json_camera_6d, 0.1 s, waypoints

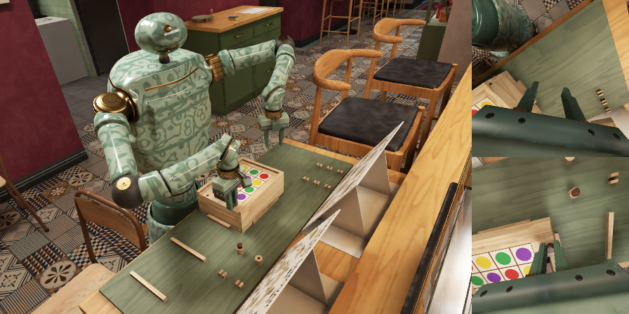R -12 152 1049, 7 84 54, -62 47 -63, 15. L 153 -56 1310, 7 83 55, 99 -12 6, 46. Base. Camera 813, -7 -83 -55
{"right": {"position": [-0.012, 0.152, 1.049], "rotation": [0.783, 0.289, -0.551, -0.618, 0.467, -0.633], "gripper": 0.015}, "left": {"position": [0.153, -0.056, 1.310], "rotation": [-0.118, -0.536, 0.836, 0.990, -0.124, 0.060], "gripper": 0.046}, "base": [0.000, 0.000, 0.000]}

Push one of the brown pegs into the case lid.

{"right": {"position": [-0.013, 0.154, 1.051], "rotation": [0.785, 0.290, -0.548, -0.615, 0.473, -0.630], "gripper": 0.000}, "left": {"position": [0.153, -0.056, 1.309], "rotation": [-0.118, -0.536, 0.836, 0.990, -0.125, 0.059], "gripper": 0.046}, "base": [0.000, 0.000, 0.000]}
